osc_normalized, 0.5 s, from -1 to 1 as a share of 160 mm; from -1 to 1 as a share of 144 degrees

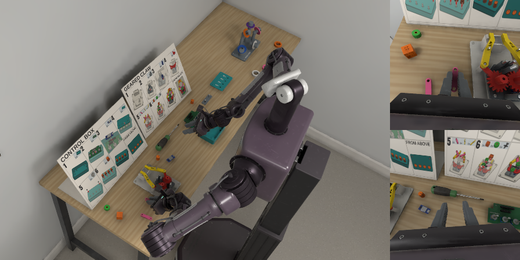R 434 -216 120, 69 16 -70, 23 -97 0, 32. L 403 164 41, 68 -8 -73, -11 -99 0, 11. Base. Camera 35 915 1674, 18 -58 -79, -88 -45 13

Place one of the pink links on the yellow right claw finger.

[0.000, 0.000, 0.000, 0.000, 0.000, 0.000, 0.43, 0.106, -0.319, 0.287, 0.001, -0.001, -0.116, 0.99, 0.000, 0.000, 0.000]
